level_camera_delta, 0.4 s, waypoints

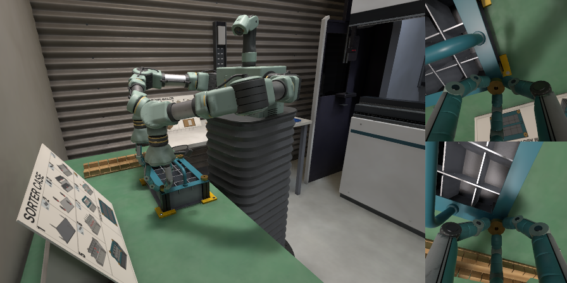R -287 377 889, 0 100 0, -94 0 -33, 21, tips 0 -19 145, 17 10 145, -15 10 145. L -172 378 677, 0 100 0, 64 0 -77, 21, tips 0 19 146, 16 -9 146, -16 -7 146. Base. Camera 472, -1 32 95, 100 3 0

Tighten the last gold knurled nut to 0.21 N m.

R502499500500617500484t500513493i481490489m516488490 L500501501500617500485t500485493i481512488m520507489 B500500500
